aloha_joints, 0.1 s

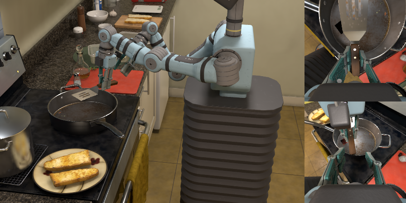R joints 42 -3 110 36 -111 -24, 504 -67 187, 49 58 -65, 78 -63 2, 58. L joints 80 -22 31 -8 -106 75, 559 30 151, 12 3 -99, 83 -56 8, 21. Torso joints 382. Camera 67 1726 1025, 14 -87 -48, -99 -16 0
[1.404, -0.378, 0.536, -0.141, -1.846, 1.307, 0.18, 0.738, -0.045, 1.928, 0.627, -1.943, -0.424, 0.49, 0.382]

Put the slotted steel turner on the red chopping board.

[1.402, -0.376, 0.542, -0.135, -1.847, 1.302, 0.05, 0.738, -0.044, 1.929, 0.629, -1.942, -0.423, 0.49, 0.382]
